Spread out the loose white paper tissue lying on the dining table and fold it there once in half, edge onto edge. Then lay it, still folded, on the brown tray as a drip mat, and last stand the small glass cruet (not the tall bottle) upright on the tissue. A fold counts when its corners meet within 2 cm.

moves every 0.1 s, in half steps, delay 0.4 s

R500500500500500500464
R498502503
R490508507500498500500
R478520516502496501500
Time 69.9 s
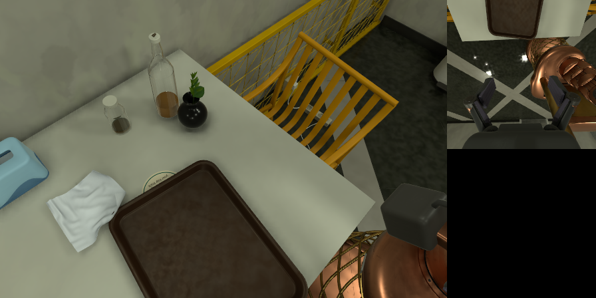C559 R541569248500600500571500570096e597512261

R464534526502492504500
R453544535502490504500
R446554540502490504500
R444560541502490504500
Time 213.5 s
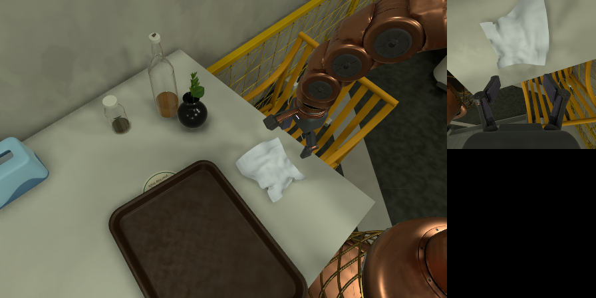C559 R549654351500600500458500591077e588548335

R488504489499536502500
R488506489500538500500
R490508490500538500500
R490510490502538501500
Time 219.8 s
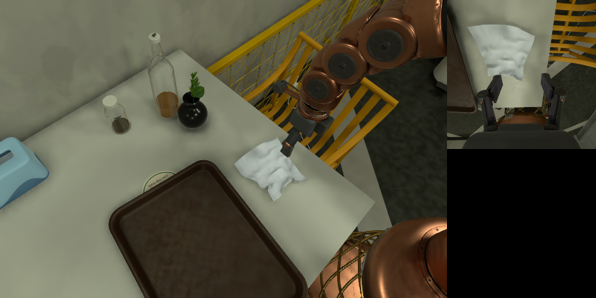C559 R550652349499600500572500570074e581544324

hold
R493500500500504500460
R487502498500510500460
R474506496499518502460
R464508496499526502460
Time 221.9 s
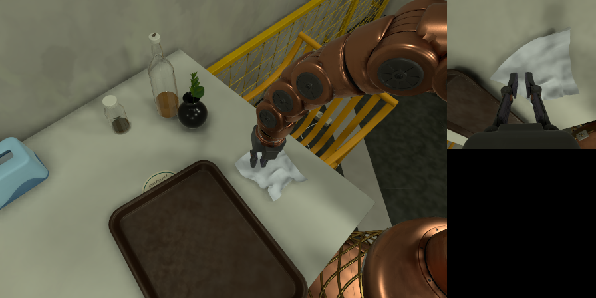C559 R528674346493600500600507507015e559560324

hold
hold
hold
R488506499498500499540
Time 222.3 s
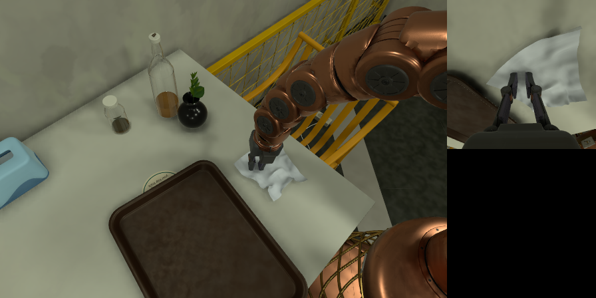C559 R528677346493600500600507506015e556563325

R476508500500500497540
R473508500500500497540
R476508500500500497540
R478510499501500498540
R481512499500500500535
R488512499
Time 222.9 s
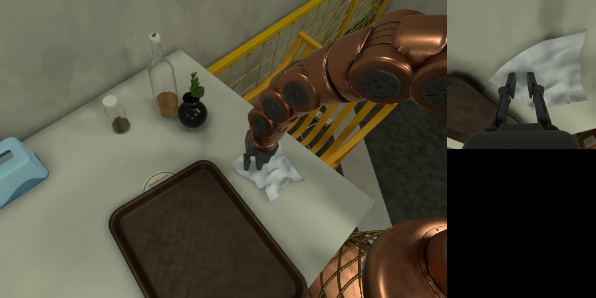C559 R525677346495600500600505506026e554564324

R496512499
hold
hold
hold
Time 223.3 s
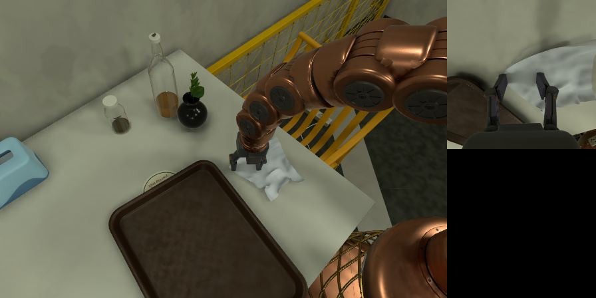C559 R521678345497600500600503506061e550566323

hold
hold
hold
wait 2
R501498498
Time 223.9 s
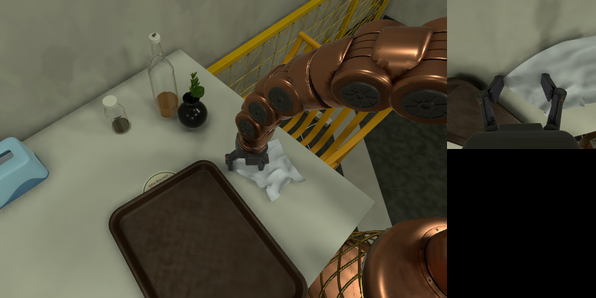C559 R520679345497600500600503506074e549567323

R501490498
R503476500
R502462501
R506452502
R510448503
R518450503500498500500
R522454504500494497500
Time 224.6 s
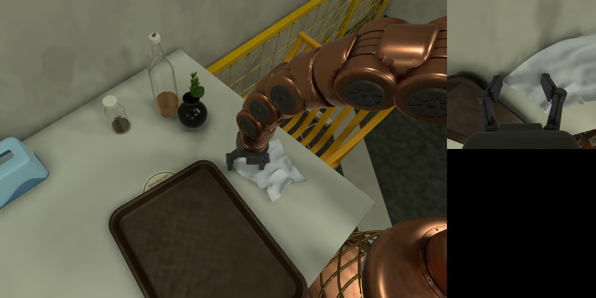C559 R521677345496600500600504506074e550565322

R525456503500484497500
R525460503500474497500
R526464504500470497500
R526468504500468497500
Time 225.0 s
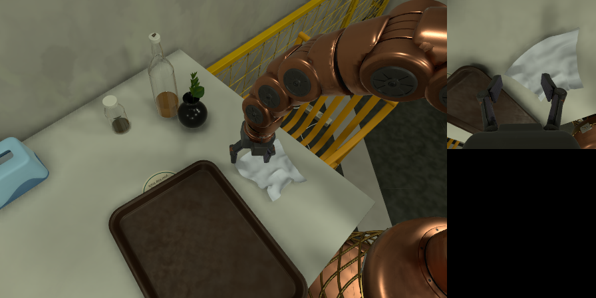C559 R523666345496600500600504506074e556558320

R529470504501468498500
R532470503501468498500
R535472503501470496500
R537478500501470496500
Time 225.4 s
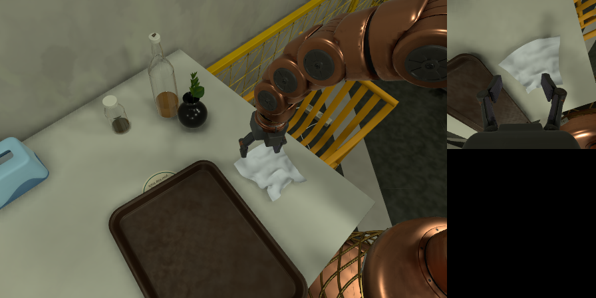C559 R528658346497600500597503522074e562551320

R536486498500472497500
R530490499500476497500
R522492501500482497500e521492508
R514494501500490497500
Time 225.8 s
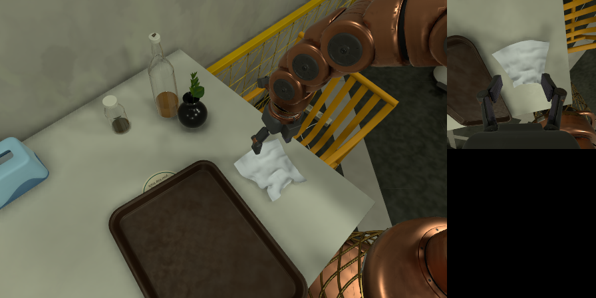C559 R535651347498600500590502544074e569546320

R506498502501496498500
hold
R500500500500500500500
hold
